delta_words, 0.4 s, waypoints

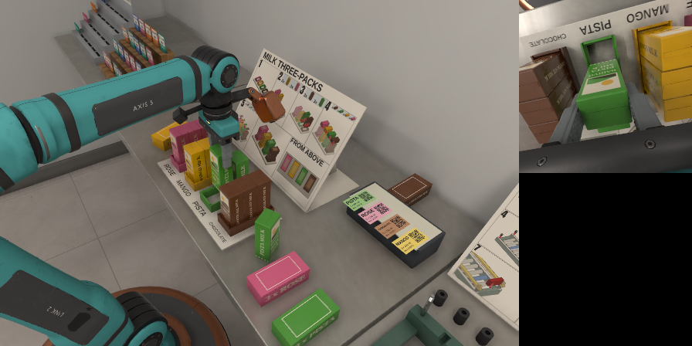R -93 550 715, 0 100 0, -56 0 83, 48. Base. Camera 694, 0 64 77, 100 0 0

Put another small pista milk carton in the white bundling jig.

R right 3 down 5 away 2 tipaway 0 close 4 B500499500
